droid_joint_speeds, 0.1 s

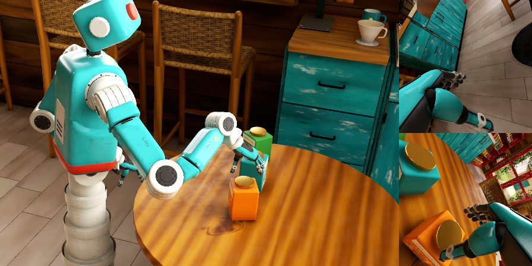R joints 19 49 0 117 34 -91 37, 356 -280 885, 0 0 -100, 94 -34 0, 61, tips 10 -4 82, 14 66 83, 2 67 83, -8 67 80, -19 65 70. L joints -26 22 -23 106 -23 -38 47, 189 131 643, 0 0 -100, -100 0 0, 63, tips 10 8 81, 14 -69 82, 3 -70 83, -8 -70 80, -19 -69 68. Torso joints 318. Camera -338 -1264 1615, 43 77 -47, 89 -46 5

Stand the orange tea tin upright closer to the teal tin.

[0.01, 0.00, -0.01, -0.01, 0.00, 0.00, 0.00, 0.00, 0.000, 0.000, 0.000, 0.000, 0.000, 0.000, 0.000, 0.000, 0.000, 0.000, 0.000, 0.000, 0.000, 0.000, 0.000, 0.01, 0.00, 0.00, 0.00, 0.01, 0.00, 0.00, 0.00, 0.000, 0.000, 0.000, 0.000, 0.000, 0.000, 0.000, 0.000, 0.000, 0.000, 0.000, 0.000, 0.000, 0.000, 0.000, 0.000]
